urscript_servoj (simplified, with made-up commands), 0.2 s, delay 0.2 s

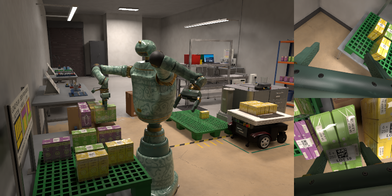R joints 105 42 -108 126 -120 91 70, 378 -158 386, 0 0 -100, -23 -97 0, 75. L joints 129 26 88 135 55 131 -18, 221 558 515, 74 16 -66, 21 -98 0, 110. Torso joints 322. Base. Camera 1082 1409 838, -57 -79 -22, -81 58 0
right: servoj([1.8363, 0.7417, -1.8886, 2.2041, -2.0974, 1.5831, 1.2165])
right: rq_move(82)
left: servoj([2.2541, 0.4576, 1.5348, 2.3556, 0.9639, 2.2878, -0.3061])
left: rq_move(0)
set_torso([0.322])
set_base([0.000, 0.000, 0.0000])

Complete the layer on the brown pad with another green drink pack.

right: servoj([1.8397, 0.8090, -1.9080, 2.2320, -2.1104, 1.5776, 1.1828])
right: rq_move(110)
left: servoj([2.2540, 0.4605, 1.5357, 2.3554, 0.9652, 2.2873, -0.3080])
